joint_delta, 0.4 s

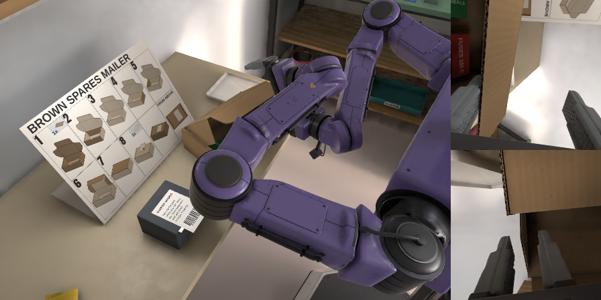R joints 102 27 59 135 -113 -141 173, 473 -99 117, 96 -18 -21, 16 98 -8, 30. L joints 102 24 92 120 -101 -106 32, 505 -32 232, 84 -15 -53, 52 -8 85, 90. Torso joints 656. Base. Camera 112 608 794, 42 -54 -73, -80 -60 -2

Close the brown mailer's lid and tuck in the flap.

R417545543497407477498499 L499500499500499500501500 T501 B500500500
